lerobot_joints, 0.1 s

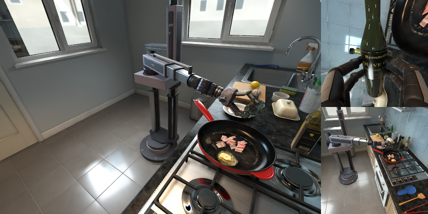R joints -64 81 117 63 -23 104, 369 851 151, 9 98 -18, 18 -19 -97, 45, tips 18 -31 146, 18 31 146, -18 31 146, -18 -31 146. Torso joints 777. Camera 1074 855 510, -69 -51 -51, -58 81 -3
{"j1.pos": -64.1, "j2.pos": 81.3, "j3.pos": 116.9, "j4.pos": 63.2, "j5.pos": -22.8, "j6.pos": 103.8, "grip.pos": 36, "thumb_x.pos": 18.4, "thumb_y.pos": -30.6, "thumb_z.pos": 146.2, "index_x.pos": 18.4, "index_y.pos": 30.7, "index_z.pos": 146.3, "middle_x.pos": -18.4, "middle_y.pos": 30.7, "middle_z.pos": 146.3, "ring_x.pos": -18.4, "ring_y.pos": -30.7, "ring_z.pos": 146.2, "t1.pos": 777.4}

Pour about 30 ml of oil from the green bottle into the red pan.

{"j1.pos": -64.1, "j2.pos": 81.1, "j3.pos": 116.6, "j4.pos": 63.4, "j5.pos": -22.8, "j6.pos": 103.7, "grip.pos": 24, "thumb_x.pos": 18.4, "thumb_y.pos": -4.7, "thumb_z.pos": 137.2, "index_x.pos": 18.4, "index_y.pos": -7.2, "index_z.pos": 131.3, "middle_x.pos": -18.4, "middle_y.pos": -7.3, "middle_z.pos": 131.3, "ring_x.pos": -18.4, "ring_y.pos": 6.2, "ring_z.pos": 131.3, "t1.pos": 777.6}
